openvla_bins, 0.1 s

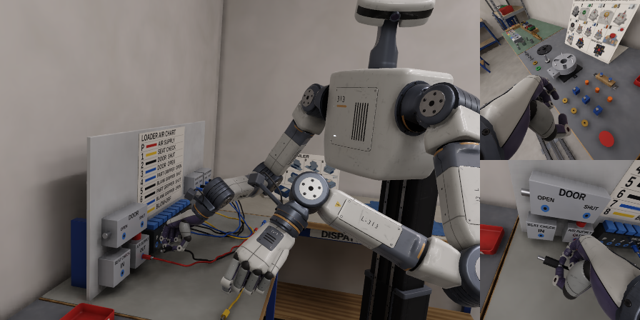R -199 268 1103, -22 96 -18, -84 -9 53, 0, tips 18 38 106, 19 54 107, 6 45 63, -10 43 56, -22 42 51. L -8 236 701, -37 87 33, 51 -10 85, 18, tips 17 -24 106, 17 -70 107, 6 -44 74, -10 -40 66, -22 -39 60. Base. Camera 574, 7 -98 -16

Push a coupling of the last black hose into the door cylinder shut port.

128 122 132 123 153 129 0 128 128 127 128 128 127 128 128 128 128 128 128 128 128 128 128 128 128 128 128 128 49 128 128 128 128 128 128 128 128 128 128 128 128 128 128 128 128 128 128
